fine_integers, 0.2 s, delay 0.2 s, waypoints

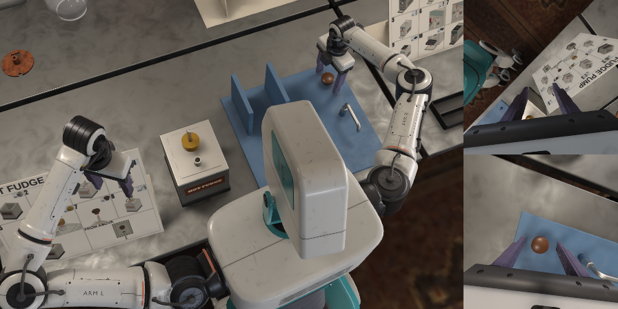R 549 -449 22, 0 0 -100, -99 -10 0, 84. L 330 304 358, 0 0 -100, 65 76 0, 63. Base. Camera -189 240 1460, 39 -18 -90, -42 -91 -1
54942,-44873,2185,23310,-21050,3,8407,32991,30352,35761,10839,29436,-12,6324,0,0,0

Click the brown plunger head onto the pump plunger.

55204,-44980,2208,23311,-21048,0,8407,33002,30359,35761,10793,29467,-42,6324,-64,-1,0
